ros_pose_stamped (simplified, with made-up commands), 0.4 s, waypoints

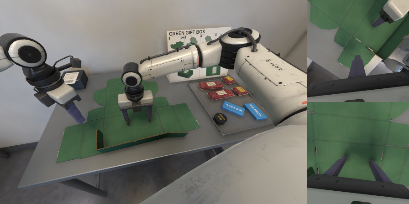R 459 -123 15, 1 0 -100, -27 -96 0, 89. L 494 91 121, 0 -2 -100, -85 -53 2, 0. Base. Head -27 47. Camera 139 -36 492, 61 -31 -73, -46 -89 0
right_pose: {position: {x: 0.4594, y: -0.1227, z: 0.0148}, orientation: {x: 0.991, y: -0.137, z: 0.004, w: 0.000}}
right_gripper: {position: 0.0893}
left_pose: {position: {x: 0.4940, y: 0.0911, z: 0.1209}, orientation: {x: 0.875, y: -0.485, z: 0.003, w: 0.010}}
left_gripper: {position: 0.0000}
base: {forward: 0.0000, left: 0.0000, turn_left: 0.000}
head: {pan: -0.472, tilt: 0.821}

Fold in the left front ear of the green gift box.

right_pose: {position: {x: 0.4570, y: -0.1252, z: 0.0009}, orientation: {x: 0.990, y: -0.140, z: 0.000, w: 0.001}}
right_gripper: {position: 0.0900}
left_pose: {position: {x: 0.5761, y: 0.1115, z: 0.0752}, orientation: {x: 0.977, y: -0.214, z: -0.002, w: 0.000}}
left_gripper: {position: 0.0001}
base: {forward: -0.0002, left: 0.0000, turn_left: 0.000}
